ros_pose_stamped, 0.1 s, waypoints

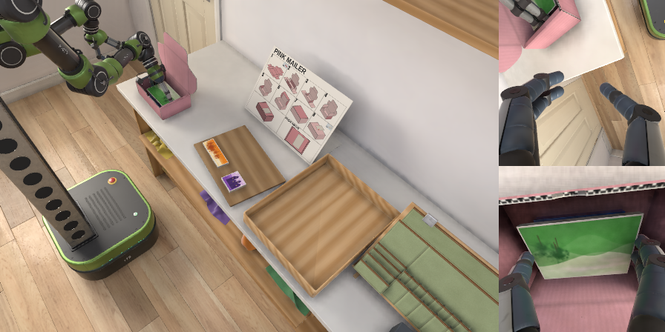R 492 -15 44, 12 -1 -99, 2 100 0, 126, tips 0 -77 144, 12 76 145, -12 76 145. L 408 222 124, 38 -31 -87, -74 46 -49, 49, tips 0 34 145, 12 -33 147, -12 -33 147. Base. Camera 9 -1154 1089, 40 45 -80, 77 -63 4
right_pose: {position: {x: 0.4916, y: -0.0152, z: 0.0441}, orientation: {x: 0.008, y: 0.998, z: -0.003, w: 0.062}}
right_gripper: {position: 0.1261}
right_thumb: {thumb_x: 0.0000, thumb_y: -0.0767, thumb_z: 0.1442}
right_index: {index_x: 0.0115, index_y: 0.0763, index_z: 0.1451}
right_middle: {middle_x: -0.0115, middle_y: 0.0758, middle_z: 0.1451}
left_pose: {position: {x: 0.4079, y: 0.2219, z: 0.1242}, orientation: {x: -0.462, y: 0.850, z: -0.235, w: 0.097}}
left_gripper: {position: 0.0493}
left_thumb: {thumb_x: 0.0000, thumb_y: 0.0338, thumb_z: 0.1454}
left_index: {index_x: 0.0115, index_y: -0.0326, index_z: 0.1467}
left_middle: {middle_x: -0.0115, middle_y: -0.0326, middle_z: 0.1468}
base: {forward: 0.0000, left: 0.0000, turn_left: 0.000}

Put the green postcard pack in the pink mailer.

right_pose: {position: {x: 0.4919, y: -0.0156, z: 0.0325}, orientation: {x: 0.008, y: 0.998, z: 0.000, w: 0.064}}
right_gripper: {position: 0.1210}
right_thumb: {thumb_x: 0.0000, thumb_y: -0.0641, thumb_z: 0.1485}
right_index: {index_x: 0.0115, index_y: 0.0665, index_z: 0.1486}
right_middle: {middle_x: -0.0115, middle_y: 0.0633, middle_z: 0.1490}
left_pose: {position: {x: 0.4078, y: 0.2218, z: 0.1242}, orientation: {x: -0.462, y: 0.850, z: -0.235, w: 0.098}}
left_thumb: {thumb_x: 0.0000, thumb_y: 0.0342, thumb_z: 0.1456}
left_index: {index_x: 0.0115, index_y: -0.0329, index_z: 0.1468}
left_middle: {middle_x: -0.0115, middle_y: -0.0330, middle_z: 0.1469}
base: {forward: 0.0007, left: 0.0004, turn_left: 0.000}
